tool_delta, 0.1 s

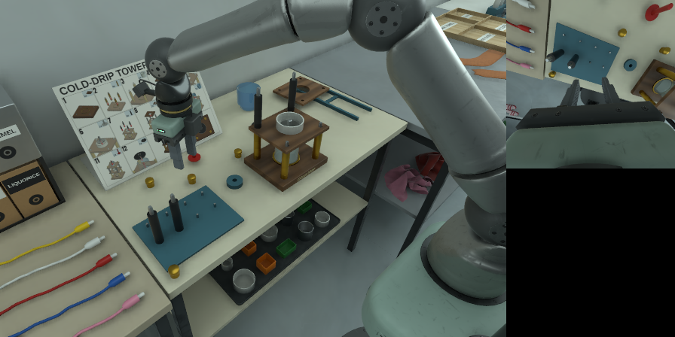R -148 482 583, 1 100 0, 41 -1 91, 42. Base. Camera 690, 0 66 75, 100 -1 0

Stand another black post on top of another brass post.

R510461524500500492500
